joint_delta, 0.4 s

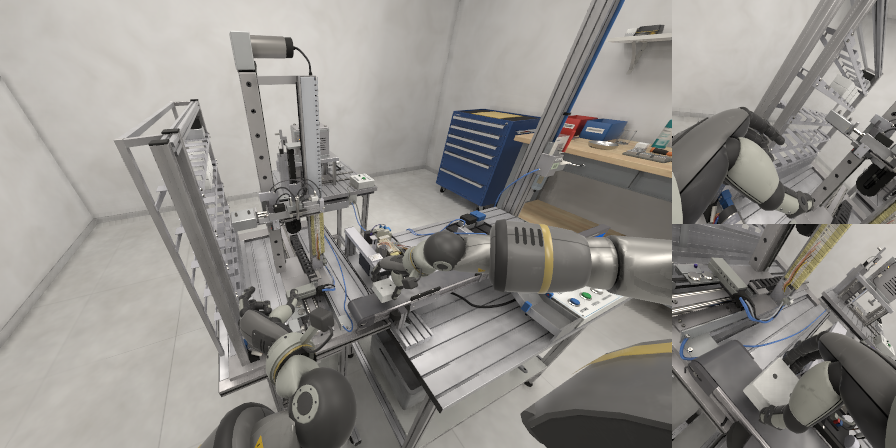R joints 68 79 -76 117 -125 40 -142, 536 -306 94, 0 6 -100, 97 24 1, 43, tips 13 12 104, 19 69 105, 5 66 105, -9 36 47, -18 35 43. L joints 39 8 -70 123 -57 -103 138, 510 -40 224, 90 -37 -23, -39 -92 -8, 41, tips 12 -3 104, 12 -76 105, 5 -37 62, -9 -34 55, -18 -32 50. Torso joints 230. Head -23 33. Camera 207 -34 550, 77 -32 -55, -39 -92 0

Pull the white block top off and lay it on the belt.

R485492493485490474493485t504543483i499479496m499478492r500500500l500500500 L500500500500500500500499t501501500i500500500m500500500r500500499l500500500
